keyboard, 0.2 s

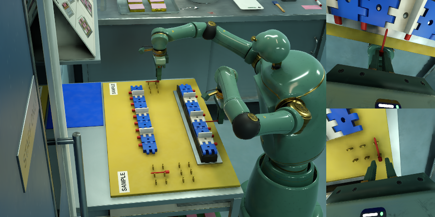R 14 1026 1822, 0 100 -1, -15 1 99, 25. L 278 1021 1455, -1 100 0, -14 0 99, 10. Base. Camera 1083, 2 56 83, 100 -4 0

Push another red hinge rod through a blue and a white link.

R> d1 f4 L> a5 f1 s1 x10
